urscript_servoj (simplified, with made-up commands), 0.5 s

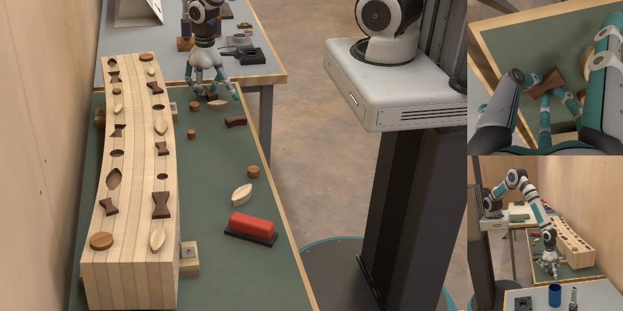R joints 48 50 98 0 32 -74, 425 -405 25, 0 0 -100, 90 44 0, 30, tips 0 -22 146, 110 -35 132, 13 18 146, -14 19 146, -111 -36 131. Torso joints 695. Base. Camera 580 1144 826, -13 -82 -56, -99 15 0
servoj([0.8358, 0.8734, 1.7073, -0.0059, 0.5585, -1.2879])
rq_move(207)
set_thumb([0.000, -0.022, 0.146])
set_index([0.110, -0.035, 0.132])
set_middle([0.013, 0.018, 0.146])
set_ring([-0.014, 0.019, 0.146])
set_little([-0.111, -0.036, 0.131])
set_torso([0.695])
set_base([0.000, 0.000, 0.0000])

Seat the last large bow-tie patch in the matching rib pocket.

servoj([0.8353, 0.8731, 1.7083, -0.0060, 0.5576, -1.2871])
rq_move(228)
set_thumb([0.000, -0.020, 0.146])
set_index([0.113, -0.036, 0.129])
set_middle([0.008, 0.011, 0.147])
set_ring([-0.009, 0.012, 0.147])
set_little([-0.112, -0.037, 0.130])
